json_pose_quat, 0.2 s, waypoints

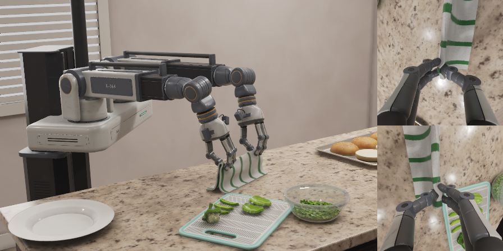R 576 -369 996, 33 6 -94, 89 -36 29, 0, tips 0 -13 144, 12 3 147, -12 3 145. L 644 -209 996, 21 -27 -94, -88 36 -30, 0, tips 0 10 145, 12 -6 147, -12 -6 146. Camera 858 -1912 1503, -24 94 -24, 97 24 -3
{"right": {"position": [0.576, -0.369, 0.996], "rotation": [0.071, 0.811, 0.560, 0.153], "gripper": 0.000, "thumb": [0.000, -0.013, 0.144], "index": [0.012, 0.003, 0.147], "middle": [-0.012, 0.003, 0.145]}, "left": {"position": [0.644, -0.209, 0.996], "rotation": [0.015, -0.538, 0.825, -0.173], "gripper": 0.000, "thumb": [0.000, 0.010, 0.145], "index": [0.012, -0.006, 0.147], "middle": [-0.012, -0.006, 0.146]}}

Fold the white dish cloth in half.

{"right": {"position": [0.615, -0.385, 1.021], "rotation": [0.139, 0.794, 0.558, 0.196], "thumb": [0.000, 0.010, 0.132], "index": [0.012, -0.019, 0.135], "middle": [-0.012, -0.012, 0.137]}, "left": {"position": [0.683, -0.224, 1.020], "rotation": [0.056, -0.525, 0.816, -0.235], "thumb": [0.000, -0.016, 0.131], "index": [0.012, 0.017, 0.136], "middle": [-0.012, 0.014, 0.136]}}
